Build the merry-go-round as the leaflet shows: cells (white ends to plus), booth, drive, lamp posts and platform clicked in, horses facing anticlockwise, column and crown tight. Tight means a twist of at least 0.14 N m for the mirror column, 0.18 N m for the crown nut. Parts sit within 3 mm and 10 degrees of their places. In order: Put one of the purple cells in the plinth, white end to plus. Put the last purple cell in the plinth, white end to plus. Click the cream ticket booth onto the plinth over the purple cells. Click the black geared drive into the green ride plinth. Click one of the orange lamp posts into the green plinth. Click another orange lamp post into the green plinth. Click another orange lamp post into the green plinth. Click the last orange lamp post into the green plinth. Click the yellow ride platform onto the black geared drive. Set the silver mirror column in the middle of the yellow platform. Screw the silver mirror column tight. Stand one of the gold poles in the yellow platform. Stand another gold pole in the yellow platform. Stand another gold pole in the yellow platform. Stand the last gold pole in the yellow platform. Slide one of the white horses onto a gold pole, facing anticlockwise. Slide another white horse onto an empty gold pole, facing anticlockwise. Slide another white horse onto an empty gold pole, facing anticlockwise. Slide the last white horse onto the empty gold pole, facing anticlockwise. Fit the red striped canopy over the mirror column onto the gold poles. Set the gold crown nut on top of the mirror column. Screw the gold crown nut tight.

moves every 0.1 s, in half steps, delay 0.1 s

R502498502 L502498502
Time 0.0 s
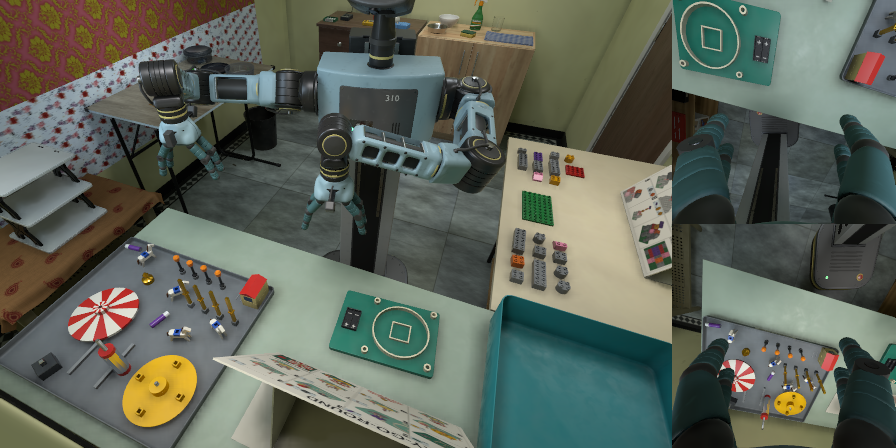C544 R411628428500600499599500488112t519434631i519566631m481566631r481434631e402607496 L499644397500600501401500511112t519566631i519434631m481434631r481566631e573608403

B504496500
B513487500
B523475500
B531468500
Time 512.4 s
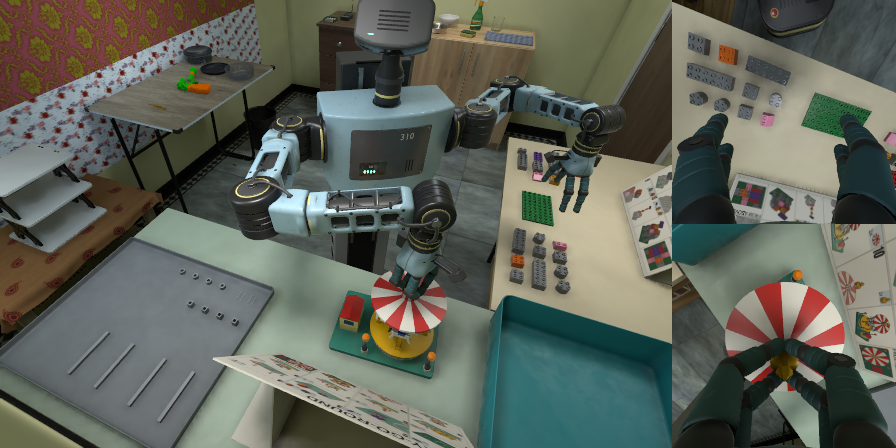C544 R540652358499600501419500441000t519495629i519508630m481507629r481495630e465609369 L660659444500600501506499600112t519566631i519434631m481434631r481566631e629617513

R498496502500558500500
hold
Rt499504498i500492497m500493497r500508496
hold
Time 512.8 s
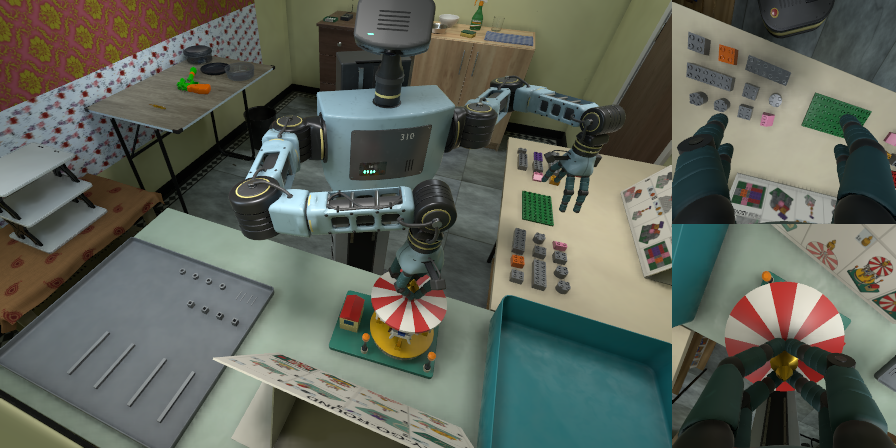C544 R540652357500600502402500483000t519495629i519508630m481507629r481495630e465609369 L660659444500600501506499600112t519566631i519434631m481434631r481566631e629617513

hold
R498498502500496498500t499503499i500494497m500494498r500506497
R498498502500490498500t499497500i500501499m500501499r500498499
R498498502500474500500t499490501i500508501m500509501r500490501
R496498502500452500500t499488501i500511501m500512501r500487501
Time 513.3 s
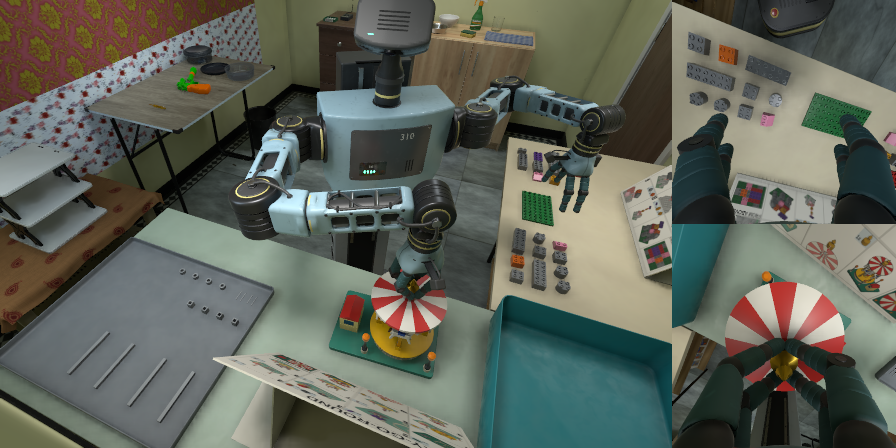C544 R540652357500600502402500481000t519493630i519508630m481507630r481494630e465609369 L660659444500600501506499600112t519566631i519434631m481434631r481566631e629617513

R496498502500416500500t499488501i500511501m500513502r500487501
R496500500500384500500t500492501i500507501r500492501
R496498500500362500500t500498500i500502500m500503500r500497500e500504500
R498498500500352500500
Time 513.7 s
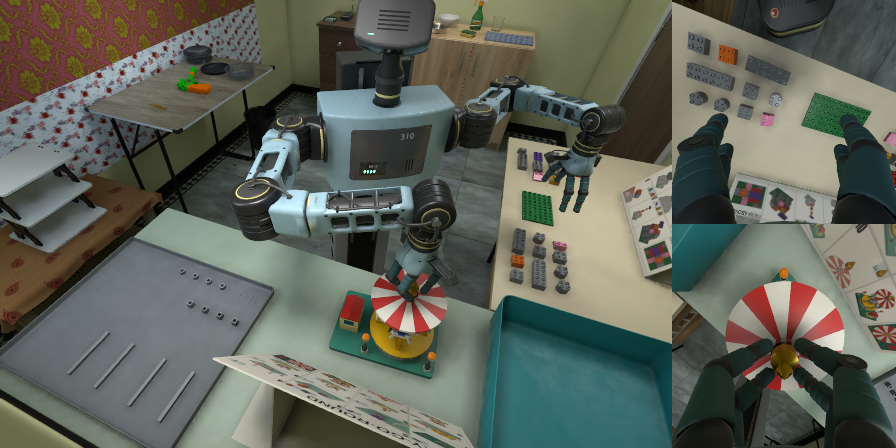C544 R540652358499600501416500445023t518480631i519519631m481519631r481481631e465610369 L660659444500600501506499600112t519566631i519434631m481434631r481566631e629617513

R498496500500348500500m500499500
R498496500500346498500e500500500
R498498502500344498500
R498498502500344500500
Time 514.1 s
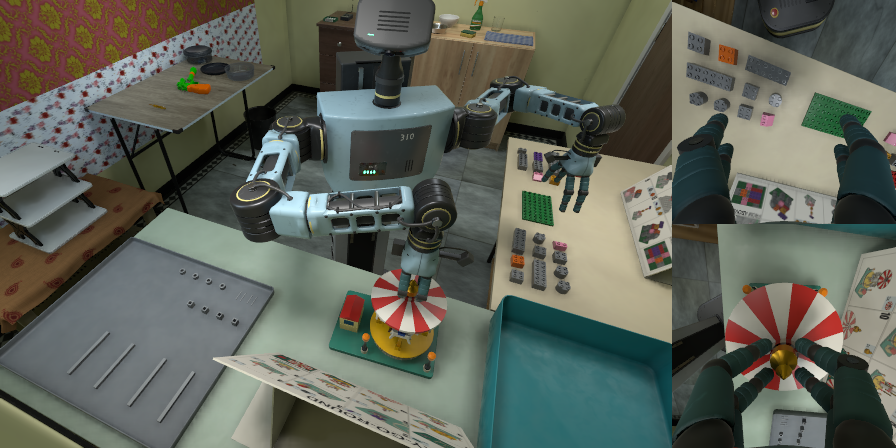C544 R539651357499600501484500401023t518480631i519519631m481520631r481481631e465611369 L660659444500600501506499600112t519566631i519434631m481434631r481566631e629617513

R498498502500346500500
R498498502500346500500
R498500502500346500500e500502500
R498500502500346500500
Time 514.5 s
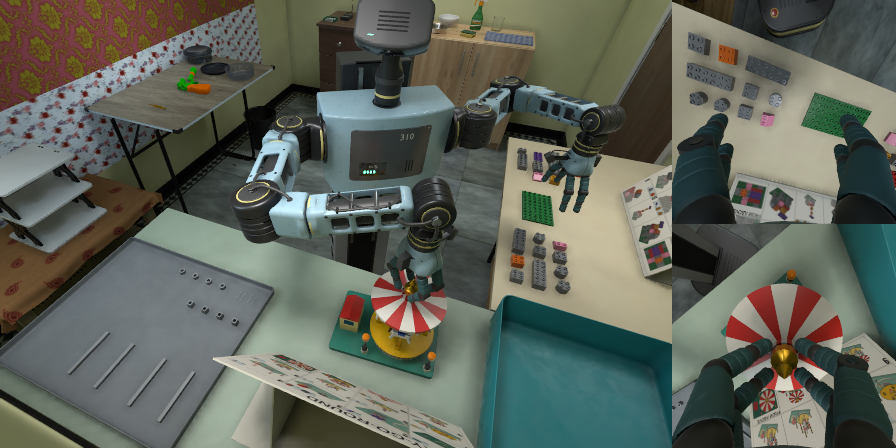C544 R539651357499600500565500424023t518480631i519519631m481519631r481481631e465611369 L660659444500600501506499600112t519566631i519434631m481434631r481566631e629617513

R498500500500346500500
R498500500500346500500
R498500500500346500500
R498498502500346500500e502502500
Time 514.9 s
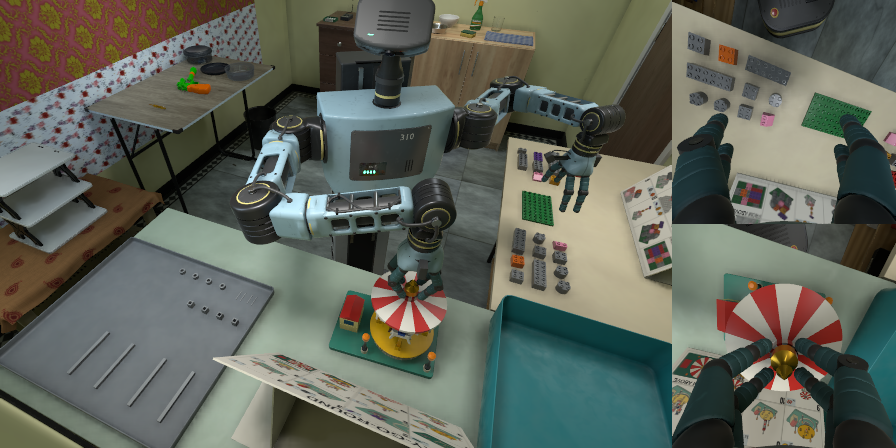C544 R539651357500600499600500499023t518480631i519519631m481519631r481481631e465612369 L660659444500600501506499600112t519566631i519434631m481434631r481566631e629617513

R498498502500346500500
R496500502500346500500
R496500502500346500500e502496500
R498500502500346500500
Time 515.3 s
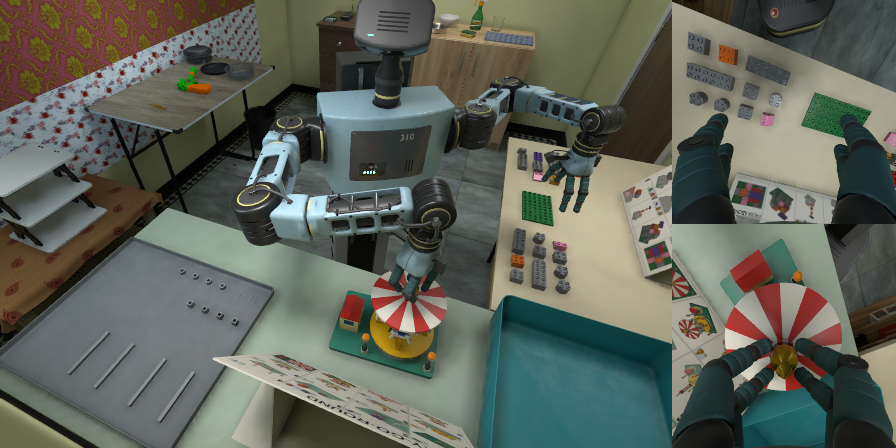C544 R540651357501600499566500575023t518480631i519519631m481519631r481481631e466613369 L660659444500600501506499600112t519566631i519434631m481434631r481566631e629618513

R498500502500346500500
R498500502498346500500
R498500500498346500500
R496500500500346500500
